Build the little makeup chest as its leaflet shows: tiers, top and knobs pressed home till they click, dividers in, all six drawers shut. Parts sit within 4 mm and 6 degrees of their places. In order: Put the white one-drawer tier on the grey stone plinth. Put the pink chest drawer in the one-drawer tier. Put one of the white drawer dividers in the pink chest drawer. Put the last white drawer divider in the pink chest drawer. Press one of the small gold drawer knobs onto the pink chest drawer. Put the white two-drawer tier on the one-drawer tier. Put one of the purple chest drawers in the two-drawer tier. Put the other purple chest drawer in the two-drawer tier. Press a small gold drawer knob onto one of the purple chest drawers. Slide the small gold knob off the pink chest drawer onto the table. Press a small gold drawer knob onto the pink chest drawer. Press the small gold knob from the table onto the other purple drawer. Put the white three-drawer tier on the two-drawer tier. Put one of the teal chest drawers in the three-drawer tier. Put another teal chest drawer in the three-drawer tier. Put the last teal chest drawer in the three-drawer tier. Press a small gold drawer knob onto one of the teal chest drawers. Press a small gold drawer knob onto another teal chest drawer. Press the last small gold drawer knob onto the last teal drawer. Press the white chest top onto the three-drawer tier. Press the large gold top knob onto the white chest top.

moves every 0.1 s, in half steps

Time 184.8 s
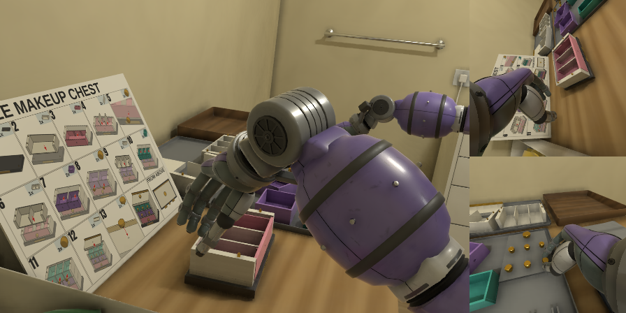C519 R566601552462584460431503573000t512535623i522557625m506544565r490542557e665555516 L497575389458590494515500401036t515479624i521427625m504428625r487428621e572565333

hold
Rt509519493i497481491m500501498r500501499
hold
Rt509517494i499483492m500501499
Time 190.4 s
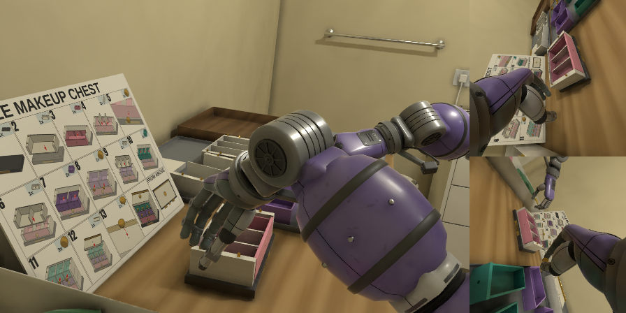C519 R549580459440577522430463438002t516534624i516558625m506545562r490543556e652565510 L498582392458590494515500401036t515479624i521427625m504428625r487428621e574568334

R489504440523480507500 L501506504
R489504440523478505500 L499506504
R487504442523478505500e458502484 L500506502
R488506444521480507500 L501506502
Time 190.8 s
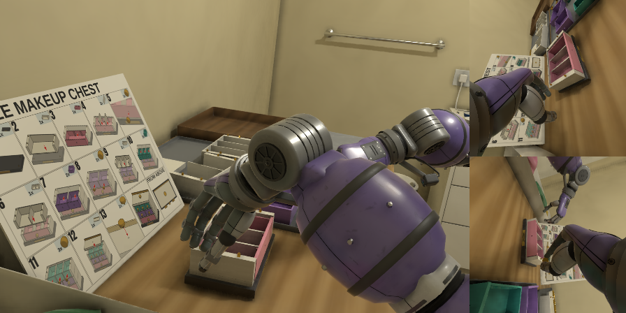C519 R546581448434571524441471425002t516534624i516558625m506545562r490543556e643568506 L498583393458590494515500401036t515479624i521427625m504428625r487428621e574569334

R488508444521480507500 L501506502
R487516448521480505500 L501506502
R485520451521480505500 L501504502
R484522453521480507500 L501504504
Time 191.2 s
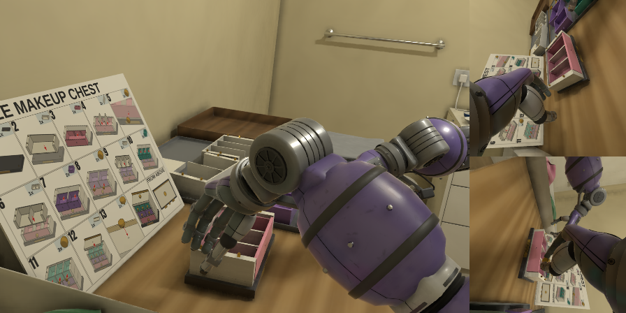C519 R542584435427563525456484412002t516534624i516558625m506545562r490543556e635569501 L499585393458590494515500401036t515479624i521427625m504428625r487428621e575569334

R483522457521480507500 L501506504
R481524459521480505500 L501506502
R480524461519482505500 L501504502
R483522465516484504500 L500504502
